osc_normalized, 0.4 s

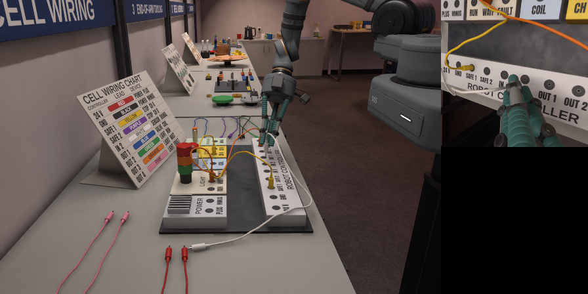R 345 -273 107, 24 52 -82, 74 -64 -19, 16. Base. Camera 474 678 475, 1 -93 -37, -100 0 -2

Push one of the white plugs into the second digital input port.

[-0.005, -0.008, -0.028, 0.005, 0.000, 0.003, 0.87, 0.000, 0.000, 0.000]
